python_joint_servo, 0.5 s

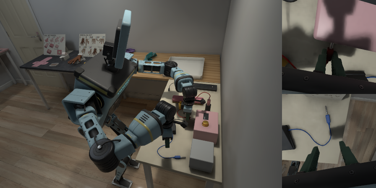R joints 120 46 -82 107 -87 98 -138, 494 -218 942, 0 0 -100, 33 -94 0, 50. L joints 111 21 -86 83 82 -90 62, 562 83 840, 0 0 -100, 0 -100 0, 13. Torso joints 369. Base. Camera 643 -763 1649, -35 74 -58, 93 35 -11
right.servo_j([2.103, 0.806, -1.435, 1.875, -1.517, 1.704, -2.403])
right.gripper.move(0.050)
left.servo_j([1.936, 0.358, -1.496, 1.442, 1.424, -1.567, 1.083])
left.gripper.move(0.013)
torso.move(0.369)
base.move(0.000, 0.000, 0.000)

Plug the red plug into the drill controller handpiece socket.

left.servo_j([1.937, 0.351, -1.494, 1.421, 1.424, -1.567, 1.069])
left.gripper.move(0.000)
